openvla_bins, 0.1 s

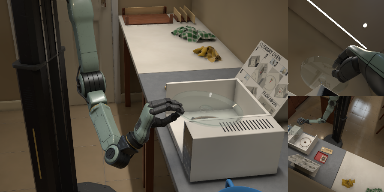R 115 48 1275, 98 -19 8, -13 -88 -46, 3, tips 19 46 147, 27 69 149, 6 67 147, -16 70 146. Base. Camera 821, 0 -89 -45

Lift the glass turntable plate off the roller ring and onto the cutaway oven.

128 135 121 128 128 128 0 128 128 128 128 128 128 128 128 128 128 128 128 128 128 128
